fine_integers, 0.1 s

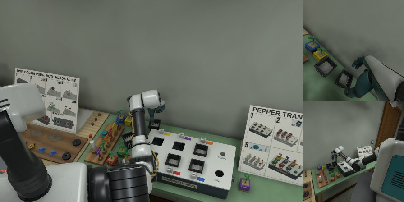R 627 -322 109, 0 0 -100, 96 -29 0, 70, tips 15 4 124, 23 89 125, 6 89 125, -10 40 66, -22 39 59. Base. Camera -351 -224 997, 78 -7 -63, -14 -99 -6
62714,-32234,10935,-25212,-18701,-33,7023,1469,411,12426,2341,8922,12530,581,8947,12503,-968,4010,6572,-2164,3864,5922,0,0,0

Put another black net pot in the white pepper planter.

62686,-32305,10141,-25352,-18633,-5,7029,1482,364,12421,2338,8918,12533,581,8930,12501,-972,4003,6575,-2145,3860,5918,6,8,-2
